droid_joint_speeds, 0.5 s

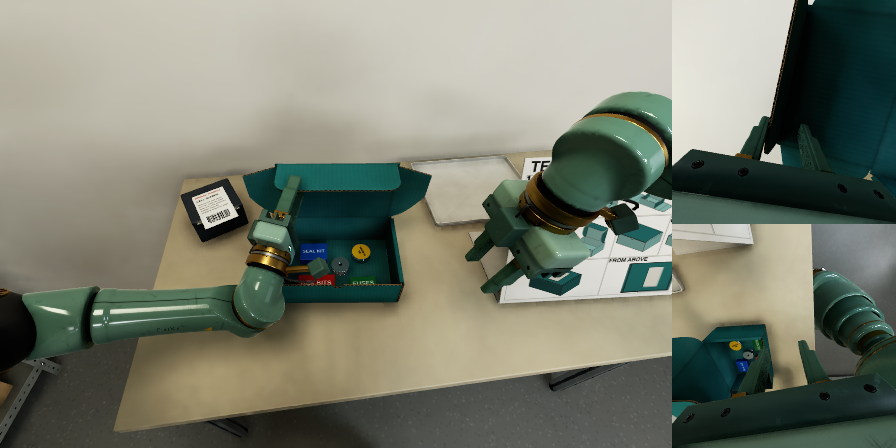R joints 88 62 -84 130 -119 97 -62, 365 -205 237, 0 21 -98, -98 -17 -4, 40. L joints 54 33 -94 104 -41 -82 43, 535 72 224, 94 -25 25, 26 0 -97, 40. Torso joints 356. Base. Head 0 50. Camera 136 0 608, 64 0 -77, 0 -100 0

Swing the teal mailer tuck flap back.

[-0.02, -0.08, 0.04, -0.29, 0.13, -0.04, -0.13, 0.64, 0.13, 0.13, 0.12, 0.41, 0.77, 0.08, -0.43, 0.63, 0.003, 0.000, 0.000, 0.000, 0.00, 0.00]
